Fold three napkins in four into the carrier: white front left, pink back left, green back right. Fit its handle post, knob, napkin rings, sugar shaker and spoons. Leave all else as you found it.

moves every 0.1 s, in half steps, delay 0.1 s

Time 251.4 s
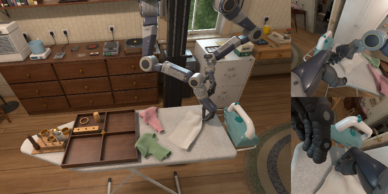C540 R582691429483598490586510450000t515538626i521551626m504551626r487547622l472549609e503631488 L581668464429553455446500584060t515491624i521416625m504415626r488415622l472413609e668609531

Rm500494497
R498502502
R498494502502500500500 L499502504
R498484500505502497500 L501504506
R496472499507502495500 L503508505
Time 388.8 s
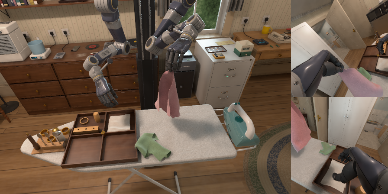C540 R456654432548588495511489401050t515514624i521579625m504580625r487580622l473582609e459622529 L525603422475591466556542572000t513456625i522450626m504448626r487453621l473451610e513610501

hold
hold
hold
L503500504
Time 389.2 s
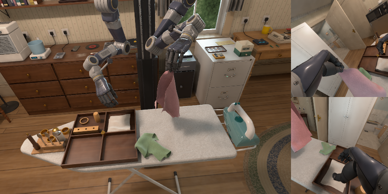C540 R456654432548588495511489401050t515514624i521579625m504580625r487580622l473582609e459622529 L525603422474591466556542572000t513456625i522450626m504448626r487453621l473451610e513610501

hold
hold
hold
hold
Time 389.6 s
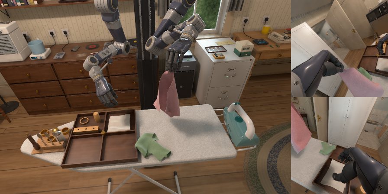C540 R456654432548588495512489401050t515514624i521579625m504580625r487580622l473582609e459622529 L525603422474591466555542572000t513456625i522450626m504448626r487453621l473451610e513610501

hold
hold
hold
L502498502e523516504
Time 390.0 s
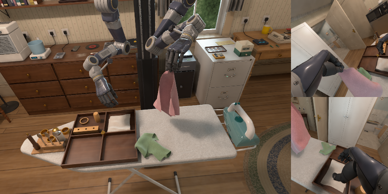C540 R456654432548588495511489401050t515514624i521579625m504580625r487580622l473582609e459622529 L525603422474591466555542572000t513456625i522450626m504448626r487453621l473451610e513610501

Le551534510
Le564540514
Le566536513
Le564530512
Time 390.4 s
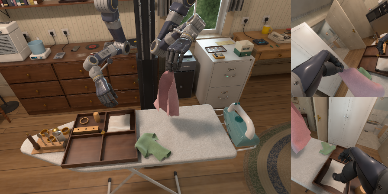C540 R455654432548588495511489401050t515514624i521579625m504580625r487580622l473582609e459622529 L526602422475591466556542572000t513456625i522450626m504448626r487453621l473451610e522616503

Le557524511
Le553518510
Le548516507
Le542512506
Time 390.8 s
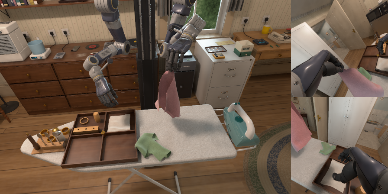C540 R456654432548588495512489401050t515514624i521579625m504580625r487580622l473582609e459622529 L526603422475591467556542572000t513456625i522450626m504448626r487453621l473451610e534621505

Le538510505
Le533506504
L501500504
hold
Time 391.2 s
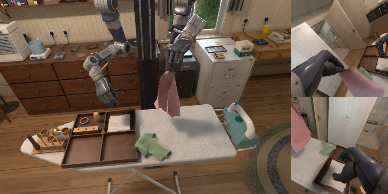C540 R456654432548588495512489401050t515514624i521579625m504580625r487580622l473582609e459622529 L526603422474591467555542572000t513456625i522450626m504448626r487453621l473451610e543623506

hold
hold
hold
hold
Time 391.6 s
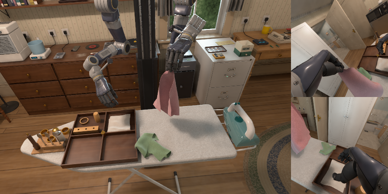C540 R456654432548588495512489401050t515514624i521579625m504580625r487580622l473582609e459622529 L526603422474591466555542572000t513456625i522450626m504448626r487453621l473451610e544623507

hold
hold
hold
hold
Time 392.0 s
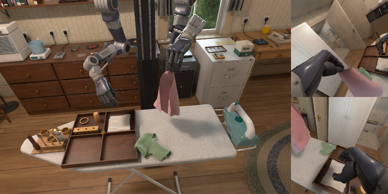C540 R456654432548588495512489401050t515514624i521579625m504580625r487580622l473582609e459622529 L526603422474591466555542572000t513456625i522450626m504448626r487453621l473451610e544623507

hold
hold
R504500497499500496500 L502500502500504500500
R507500495500498490500 L502500502500510500500
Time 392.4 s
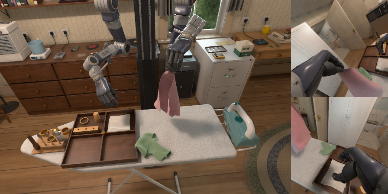C540 R456654432548588495511489401050t515514624i521579625m504580625r487580622l473582609e459622529 L526603422474591466555542572000t513456625i522450626m504448626r487453621l473451610e544623507

R512500489501496485500 L504498499500518500500
R513500485500496482500 L504496499500524500500
R517500482502496479500 L504496499500524500500
R515500483502496479500 L506498499500524500500
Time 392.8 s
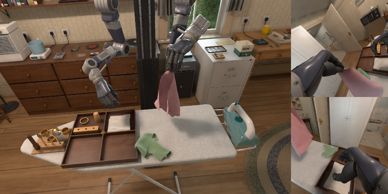C540 R458654430557582497513488402050t515514624i521579625m504580625r487580622l473582609e457623525 L526602422470591470564542564000t513456625i522450626m504448626r487453621l473451610e542622501

R517502484500496480500 L506498499500526500500
R515502485500496480500 L504498501500526500500
R515500483500496482500 L504498501500524500500
R515502483500496482500 L504498499500524500500
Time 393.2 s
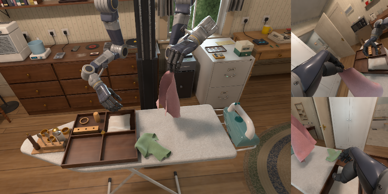C540 R462655426569572500514487402050t515514624i521579625m504580625r487580622l473582609e455624520 L527602421465591476575542551000t513456625i522450626m504448626r487453621l473451610e541619493

R517502484502494479500 L504498499500524500500e511488465
R517502484502496479500 L504498499500524500500e520490467
R517500482500496480500 L506498499500524500500e523490471
R515500485500496482500 L506496501500524500500
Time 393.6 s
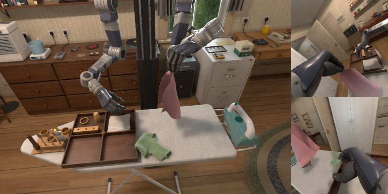C540 R466655422579561504515486402050t515514624i521579625m504580625r487580622l473582609e452625514 L528602421461591483583542536000t513456625i522450626m504447626r487453621l473451610e543617485

R512500487501498485500 L504498501500520500500e516490476
R509500492500498490500 L500498500500514500500
R505498497499498494500 L500498502
hold
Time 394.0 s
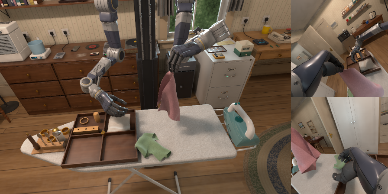C540 R469655418586551506516485402050t515514624i521579625m504580625r487580622l473582609e450625510 L528602420459591489588542523000t513456625i522450626m504447626r487453621l473451610e547615481

Le508500500
hold
hold
R500500502
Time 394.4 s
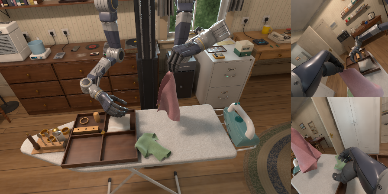C540 R470654418586550507516485403050t515514624i521579625m504580625r487580622l473582609e450625510 L528602421459591489588542523000t513456625i522450626m504447626r487453621l473451610e548615481

hold
hold
hold
hold
